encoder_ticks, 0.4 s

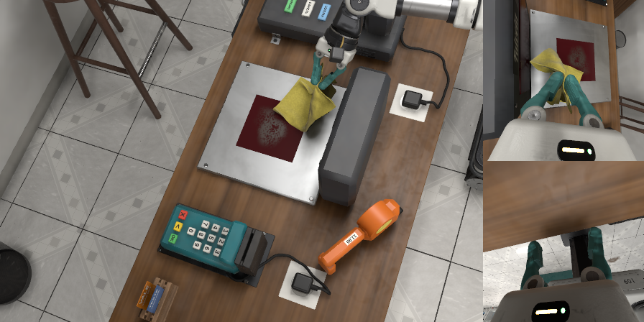R joints -32 20 2 105 -1 55 35, 399 46 58, 1 0 -100, 0 -100 0, 72. L joints 29 64 43 33 102 -73 78, 649 463 149, 23 65 -73, 97 -23 11, 2. Torso joints 612. Camera 437 1037 1256, 26 -29 -92, -92 -36 -14
1689,2279,2076,3237,2033,2672,2441,72,2374,2774,2543,2422,3205,1219,2941,2,612

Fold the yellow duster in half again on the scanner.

1689,2279,2076,3237,2033,2672,2441,72,2354,2808,2524,2414,3182,1252,3047,5,612
